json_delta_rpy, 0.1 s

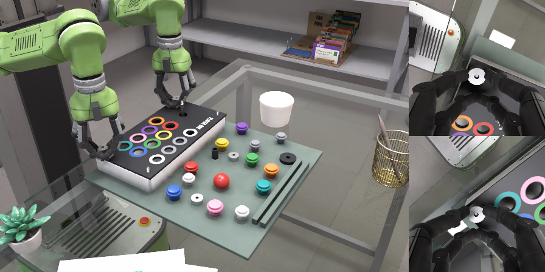R 345 -150 69, 0 0 -100, 60 80 0, 15, tips 19 -16 145, 18 15 146, -18 4 145, -18 -6 145. L 342 110 67, 1 0 -100, 93 37 1, 17, tips 19 16 146, 18 -17 146, -18 -4 146, -18 5 145. Base. Camera 912 -600 551, -47 69 -55, 84 55 -2

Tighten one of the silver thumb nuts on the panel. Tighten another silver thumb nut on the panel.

{"right": {"position": {"x": -2.2, "y": -1.0, "z": -0.8}, "rotation": {"roll": -0.2, "pitch": 0.0, "yaw": -9.6}, "grip": 0.01}, "left": {"position": {"x": -2.6, "y": 0.3, "z": 0.6}, "rotation": {"roll": -0.1, "pitch": 0.0, "yaw": -9.7}, "grip": 0.02}}
